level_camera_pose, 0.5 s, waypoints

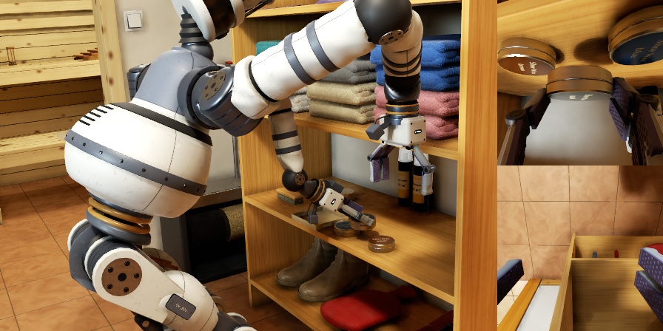R 290 345 1105, 0 100 0, -49 0 87, 120. L 279 544 1493, 79 57 20, -24 0 97, 70. Camera 617, -2 25 97, 100 6 0
R573586526500600500451500587120 L570636623579557520476500597070

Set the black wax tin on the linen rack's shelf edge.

R572586526500600500451500587120 L592636584582557493509500600060
